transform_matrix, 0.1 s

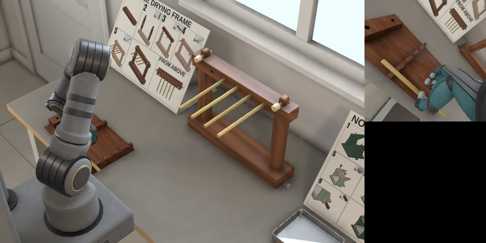R 257 266 44, -34 1 -94, 94 -9 -34, 11, tips 14 23 91, 15 56 91, 6 36 62. Base. Camera -356 -891 1280, 49 56 -67, 74 -67 -2
matrix: 0.089 0.936 -0.342 0.257 0.996 -0.091 0.011 0.266 -0.021 -0.341 -0.940 0.044; gripper: 0.011; thumb: 0.014 0.023 0.091; index: 0.015 0.056 0.091; middle: 0.006 0.036 0.062
base: 0.000 0.000 0.000

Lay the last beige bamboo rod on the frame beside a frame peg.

matrix: 0.089 0.936 -0.341 0.256 0.996 -0.091 0.010 0.266 -0.022 -0.341 -0.940 0.041; thumb: 0.014 0.022 0.090
